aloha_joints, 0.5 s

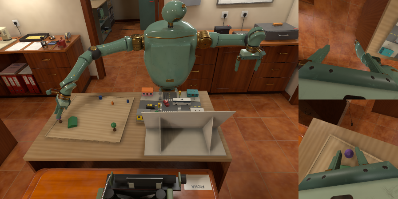R joints 101 66 -119 52 -116 53 -139, 541 -725 74, 32 -47 -82, -83 -55 -1, 42. L joints -9 87 42 117 160 -149 88, 340 458 243, 0 0 -100, 0 -100 0, 110. Torso joints 310. Base. Camera 1379 -107 812, -79 -4 -61, -2 100 -4
[-0.156, 1.515, 0.725, 2.050, 2.786, -2.595, 1.542, 1.00, 1.763, 1.155, -2.070, 0.905, -2.023, 0.931, -2.425, 0.38, 0.310, 0.000, 0.000, 0.000]

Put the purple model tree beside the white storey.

[-0.156, 1.515, 0.725, 2.050, 2.786, -2.595, 1.542, 1.00, 1.705, 1.138, -2.060, 0.877, -1.998, 0.882, -2.401, 0.38, 0.310, 0.000, 0.000, 0.000]
